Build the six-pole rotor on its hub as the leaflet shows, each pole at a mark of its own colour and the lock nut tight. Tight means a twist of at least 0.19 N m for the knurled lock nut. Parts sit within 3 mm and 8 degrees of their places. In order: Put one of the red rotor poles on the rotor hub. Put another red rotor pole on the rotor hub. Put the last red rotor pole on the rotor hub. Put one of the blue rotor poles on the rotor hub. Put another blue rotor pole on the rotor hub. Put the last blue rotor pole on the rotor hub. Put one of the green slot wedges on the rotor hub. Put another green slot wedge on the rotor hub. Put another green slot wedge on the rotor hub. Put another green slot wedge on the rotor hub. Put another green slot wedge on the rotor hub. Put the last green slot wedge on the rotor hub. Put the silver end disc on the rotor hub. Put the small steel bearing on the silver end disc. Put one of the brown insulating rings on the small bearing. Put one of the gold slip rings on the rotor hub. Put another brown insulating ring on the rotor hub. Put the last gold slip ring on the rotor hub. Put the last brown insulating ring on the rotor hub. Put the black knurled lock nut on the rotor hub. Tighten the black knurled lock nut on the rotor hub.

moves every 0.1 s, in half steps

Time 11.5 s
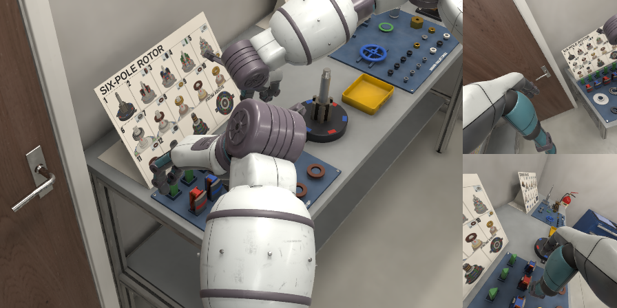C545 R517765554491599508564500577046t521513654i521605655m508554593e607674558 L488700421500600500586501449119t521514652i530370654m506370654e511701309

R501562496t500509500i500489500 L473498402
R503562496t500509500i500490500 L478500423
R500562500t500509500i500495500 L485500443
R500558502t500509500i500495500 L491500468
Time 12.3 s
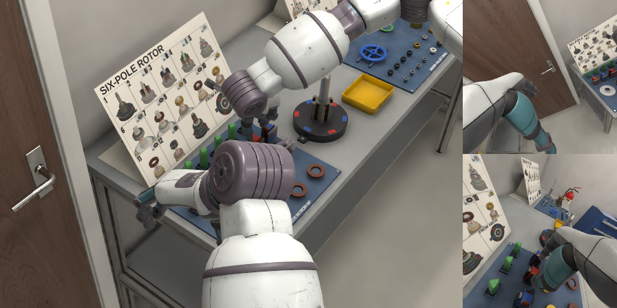C545 R517783553491599508564500577023t521529654i522588655m508554593e602684558 L484701406500600500586500449119t521514652i530370654m506370654e522703293

Rt500501500i500499500
R502502500t500502500i500498500
Rt500509498i501491498m500500498
Rt500499500i500499500m500500501
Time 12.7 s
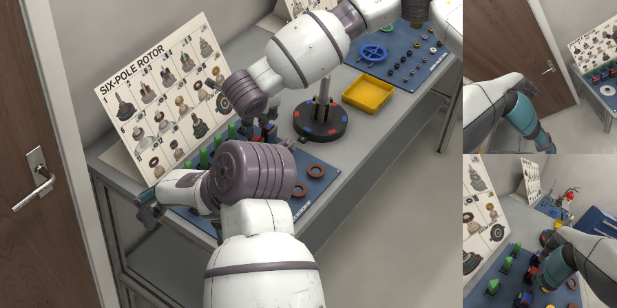C545 R517783553491599508564500577013t522535652i523582653m508554592e602684558 L484700406500600500586500449119t521514652i530370654m506370654e522703293

R500500502t500497500m500500501 L498500502
hold
hold
hold
R498526502
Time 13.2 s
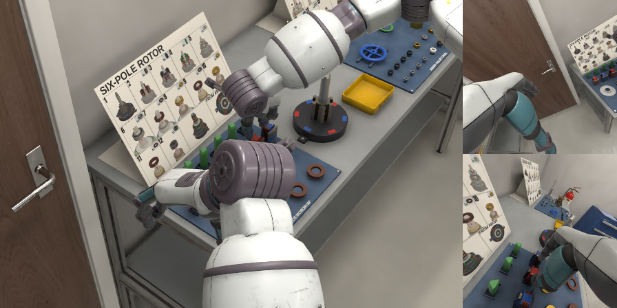C545 R517783554490599508564500577020t522530653i523586655m509554593e603684558 L484700406500600500586500449119t521514652i530370654m506370654e522702293

R498548502t500501500i500499500
R500556500t500505500i500496500
R500538500t500508500i501492500e492516499
R502522500t500511500i501490500
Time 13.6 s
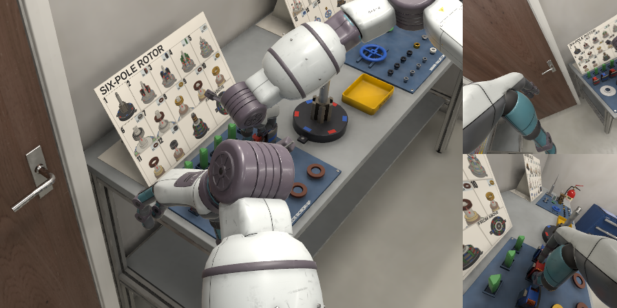C545 R516793554491599507564500577012t522535653i523581655m509554593e601689558 L484700406500600500586500449119t521514652i530370654m506370654e522703293

R502508500t500501500i500499500
R500502500t501507498i501494498m500500498
Rt501516495i502485495m500499496
Rt502521493i503480493
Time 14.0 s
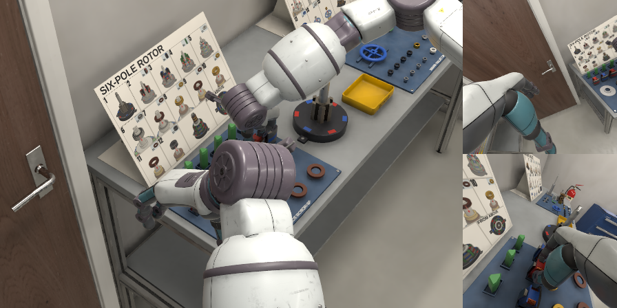C545 R517793554491599508564500577009t522537653i523579654m509554590e600689558 L484700406500600500586500449119t521514652i530370654m506370654e522703293

Rm500500496
Rt502522493i504479493m500500496
Rm500500496
Rm500500496
